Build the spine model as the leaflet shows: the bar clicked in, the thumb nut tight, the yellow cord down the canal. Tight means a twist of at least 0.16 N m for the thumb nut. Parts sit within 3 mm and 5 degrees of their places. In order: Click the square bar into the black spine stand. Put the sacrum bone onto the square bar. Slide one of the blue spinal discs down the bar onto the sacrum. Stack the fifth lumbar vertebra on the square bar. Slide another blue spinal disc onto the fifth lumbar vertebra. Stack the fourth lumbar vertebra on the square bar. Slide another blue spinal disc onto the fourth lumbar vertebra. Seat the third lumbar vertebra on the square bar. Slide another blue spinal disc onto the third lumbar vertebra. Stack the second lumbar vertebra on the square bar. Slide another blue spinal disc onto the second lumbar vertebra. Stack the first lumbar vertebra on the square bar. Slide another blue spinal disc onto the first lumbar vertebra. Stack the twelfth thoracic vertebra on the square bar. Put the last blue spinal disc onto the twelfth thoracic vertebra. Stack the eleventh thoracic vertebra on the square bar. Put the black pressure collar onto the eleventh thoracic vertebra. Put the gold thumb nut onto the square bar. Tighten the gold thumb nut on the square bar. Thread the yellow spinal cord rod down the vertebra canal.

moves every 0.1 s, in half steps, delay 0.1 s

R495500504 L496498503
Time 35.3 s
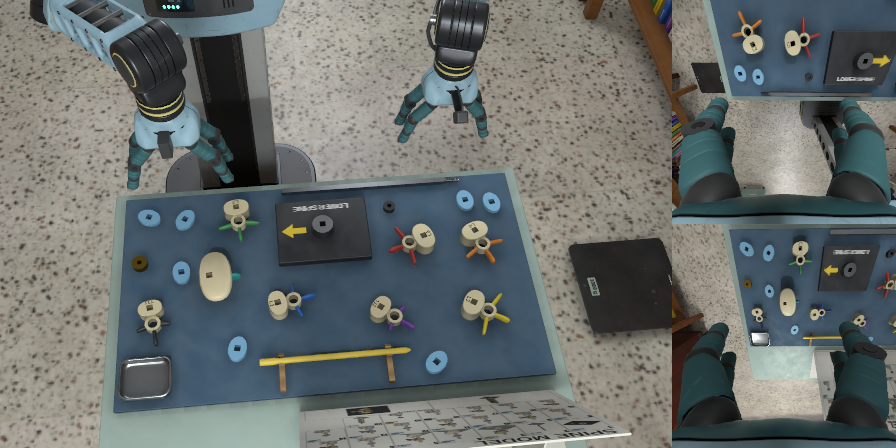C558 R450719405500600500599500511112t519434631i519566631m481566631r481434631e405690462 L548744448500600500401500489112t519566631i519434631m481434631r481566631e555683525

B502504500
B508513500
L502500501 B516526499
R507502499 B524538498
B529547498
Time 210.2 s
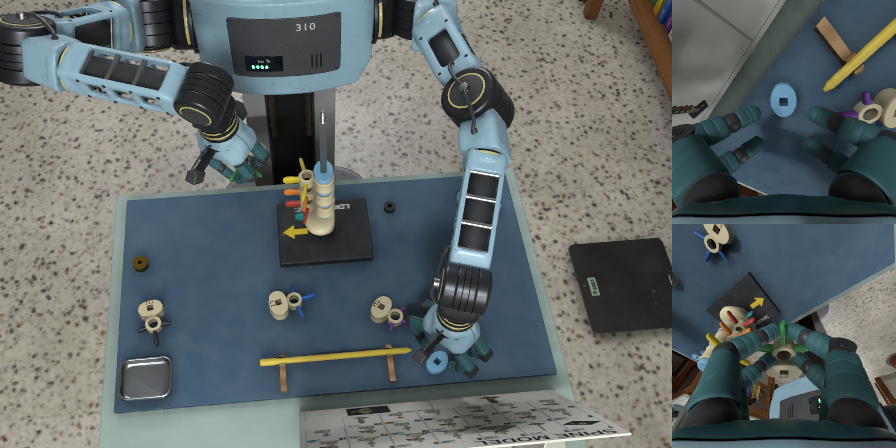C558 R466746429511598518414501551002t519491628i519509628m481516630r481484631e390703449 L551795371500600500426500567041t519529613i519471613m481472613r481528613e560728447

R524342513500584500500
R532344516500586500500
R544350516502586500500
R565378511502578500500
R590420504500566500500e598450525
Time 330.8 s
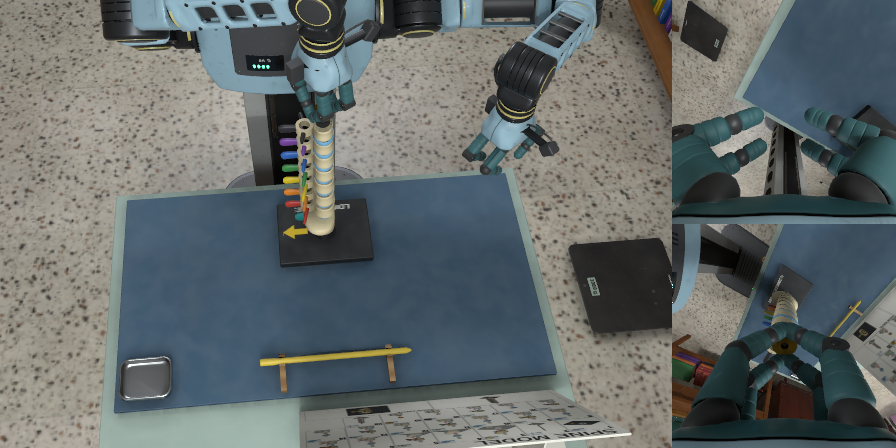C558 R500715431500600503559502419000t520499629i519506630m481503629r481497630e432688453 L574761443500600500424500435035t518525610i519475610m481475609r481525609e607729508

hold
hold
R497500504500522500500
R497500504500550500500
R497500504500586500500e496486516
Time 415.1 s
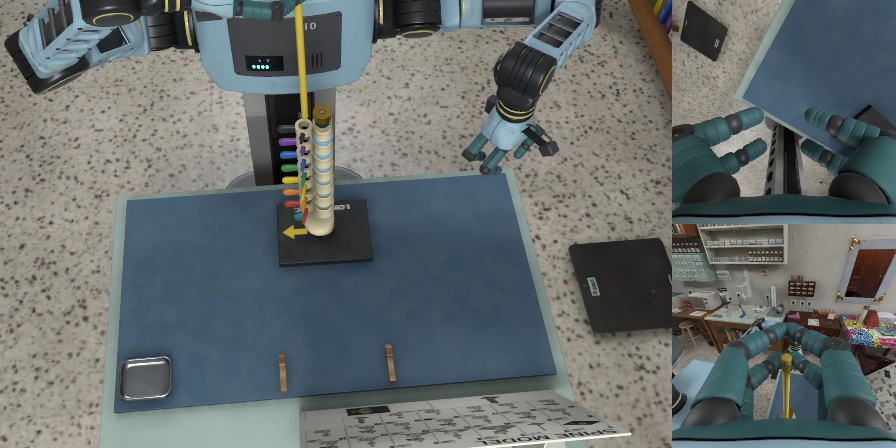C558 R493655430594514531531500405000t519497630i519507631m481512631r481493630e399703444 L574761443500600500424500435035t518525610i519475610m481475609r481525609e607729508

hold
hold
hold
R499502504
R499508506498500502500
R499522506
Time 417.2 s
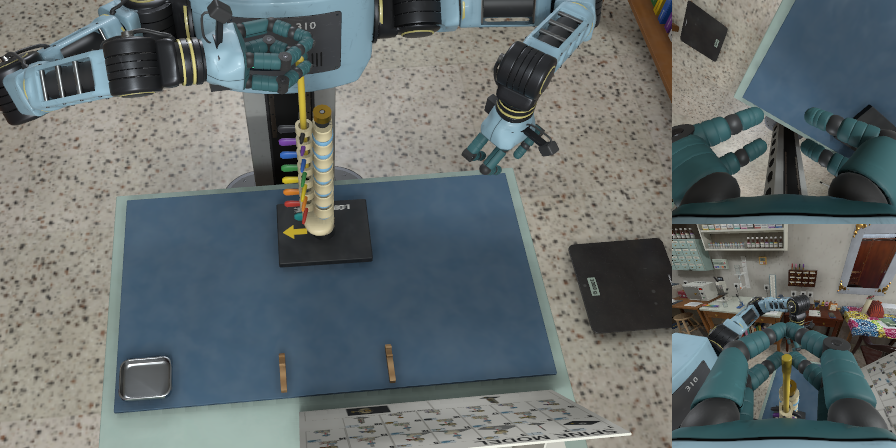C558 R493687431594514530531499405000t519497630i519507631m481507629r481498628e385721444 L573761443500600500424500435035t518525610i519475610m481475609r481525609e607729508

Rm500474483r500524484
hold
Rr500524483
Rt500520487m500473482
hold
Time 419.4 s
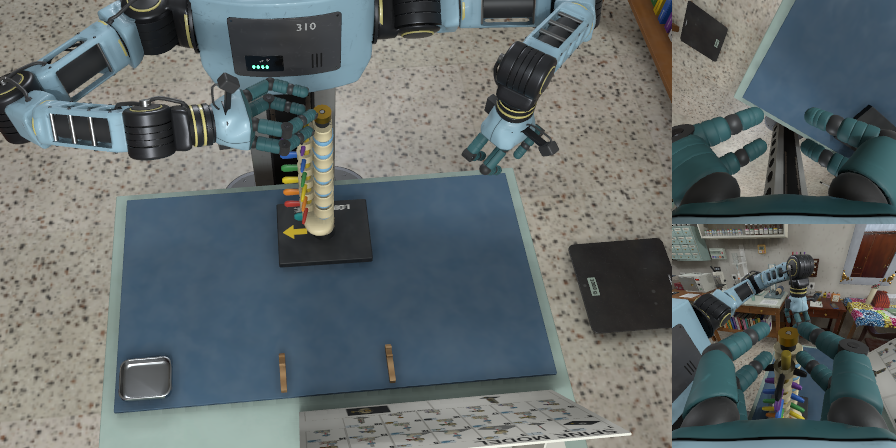C558 R492716430594515531531499405028t519478631i519522631m481522631r481478631e377736447 L574761443500600500424500435035t518525610i519475610m481475609r481525609e607729508

R500498502
Rt500505500i500495500m500495500
Rt500505500i500495500m500495500r500505500
Rt500505500i500495500m500495500r500505500
Rt500505500i500495500m500495500r500505500
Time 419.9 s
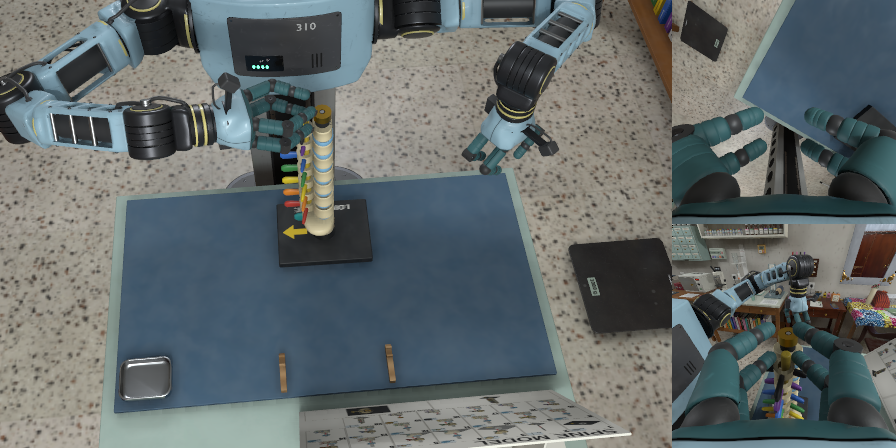C558 R492716430594515531531499405016t519484631i519516631m481516631r481484631e378736446 L574761443500600500424500435035t518525610i519475610m481475609r481525609e607729508

Rt500505500i500495500m500495500r500505500
Rt500505500i500495500m500495500r500505500
Rt500505500i500495500m500500499r500500499
Rt500505500i500495500m500500499r500500499
R500496502t500505500i500495500
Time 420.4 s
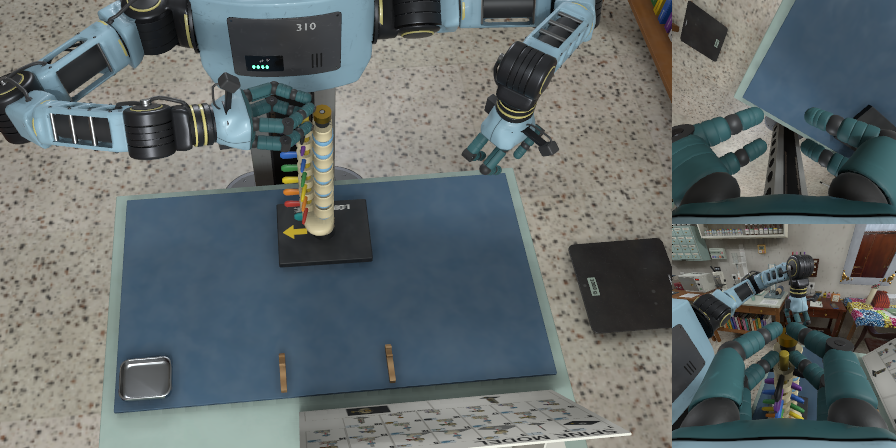C558 R492716430594515531531499405001t519492631i519509631m481513631r481487631e378736446 L573761443500600500424500435035t518525610i519475610m481475609r481525609e607729508

R498492502t500501499i500498499m500496499r500504499
R496492503t500504497i500494496m500491497r500509497
R494494503t500505496i500491495m500489496r500511496
R494496503t500505497
Rm500490496
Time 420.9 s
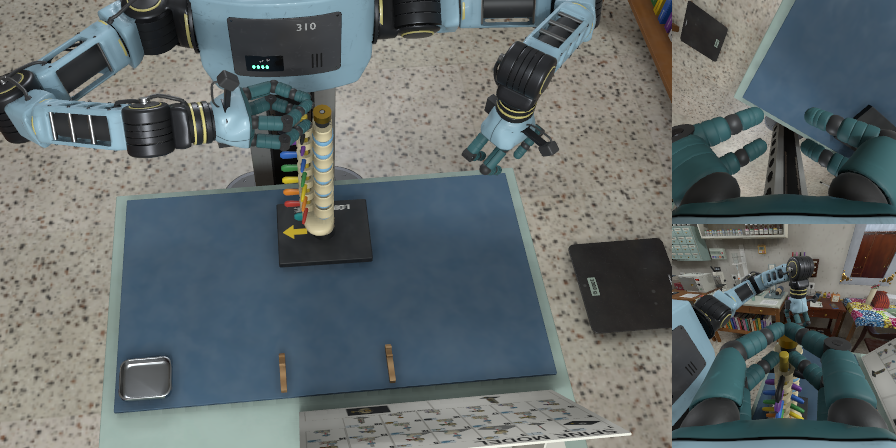C558 R492715430594515531531499405000t519495630i519507630m481512631r481488631e377735446 L574761443500600500424500435035t518525610i519475610m481475609r481525609e607729508

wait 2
R500502502
hold
R500506502
R500506502
R498506502
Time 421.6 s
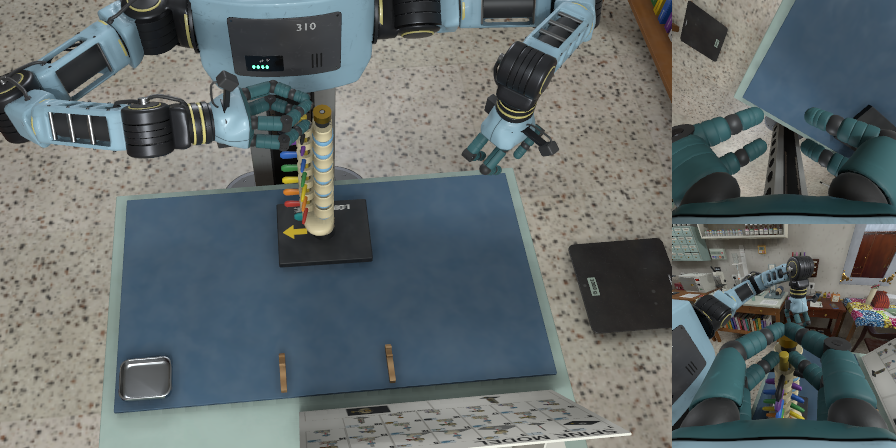C558 R492715430594515531531499405000t519495630i519507630m481512631r481488631e377735447 L573761443500600500424500435035t518525610i519475610m481475609r481525609e607729508

hold
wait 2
Ri500493497
Rt500498500i500499499m500496498r500504498
R500500502t500486501i500512501m500508500r500493500
Rt500482501i500520501m500516500r500485500
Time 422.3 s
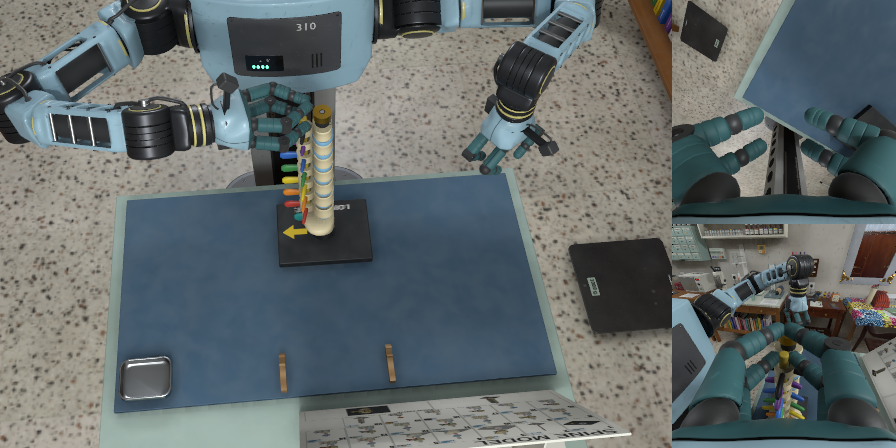C558 R492716430594515531531499405000t519493630i519507630m481512631r481488631e377736447 L573761443500600500424500435035t518525610i519475610m481475609r481525609e607729508

Rt500481501i500520501m500517500r500484500
Rm500512500
Rm500505500r500494500
Rr500498500
hold
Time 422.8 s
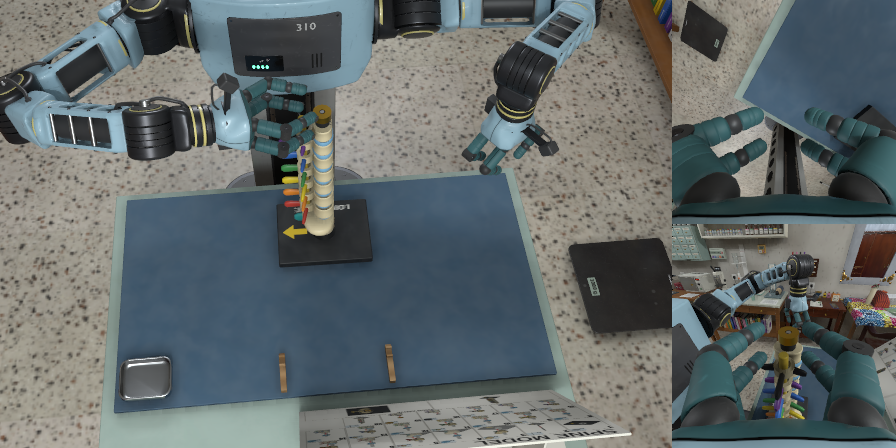C558 R492716430594515531531499405039t519473631i519527631m481528631r481472631e377736447 L573761443500600500424500435035t518525610i519475610m481475609r481525609e607729508

hold
R496498501
R484494498
R469490492
R442482482
R419472475
R399466468e465494534
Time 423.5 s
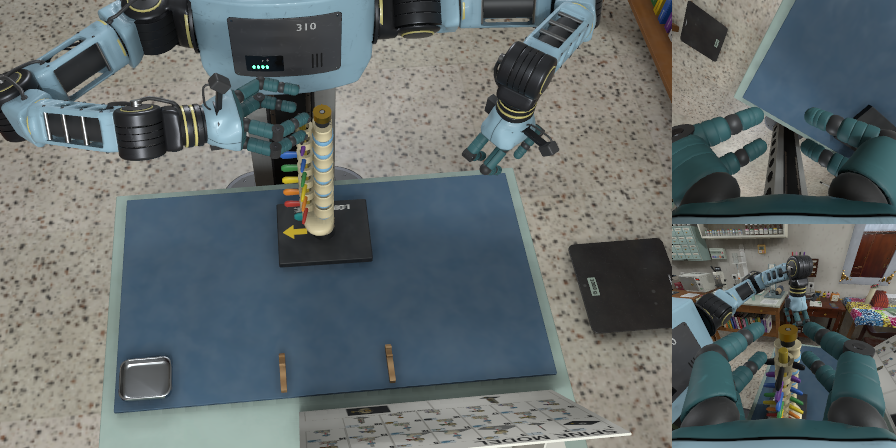C558 R488715428594515530531499405040t519472631i519528631m481528631r481472631e376736448 L574761443500600500424500435035t518525610i519475610m481475609r481525609e607729508

R389462467
R395464470
R407468473
R438478482
hold
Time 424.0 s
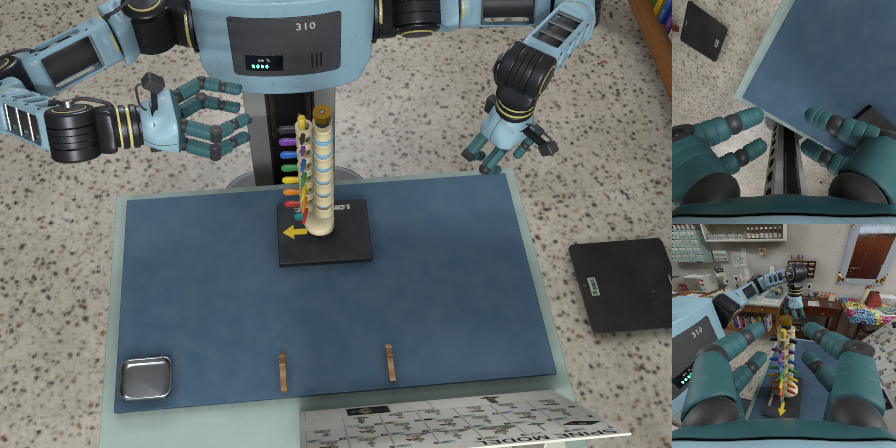C558 R468708422594515530531499405040t519472631i519528631m481528631r481472631e369735455 L573761443500600500424500435035t518525610i519475610m481475609r481525609e607729508

hold
hold
hold
hold
hold
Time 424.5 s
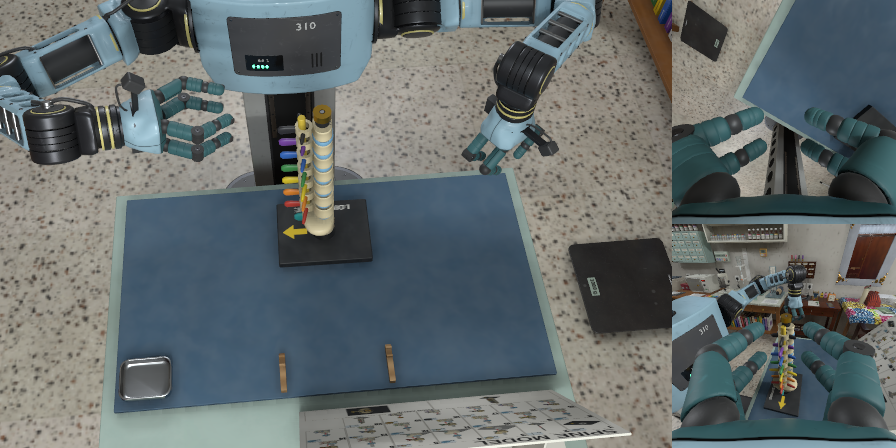C558 R464707420594515531531499405040t519472631i519528631m481528631r481472631e369735455 L573761443500600500424500435035t518525610i519475610m481475609r481525609e607729508

hold
hold
hold
hold
hold
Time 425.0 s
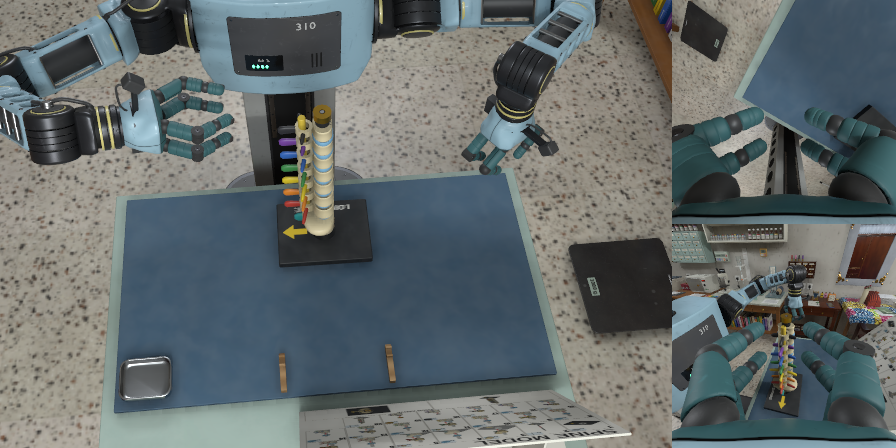C558 R464707420594515531531499405040t519472631i519528631m481528631r481472631e369735455 L573761443500600500424500435035t518525610i519475610m481475609r481525609e607729508

done
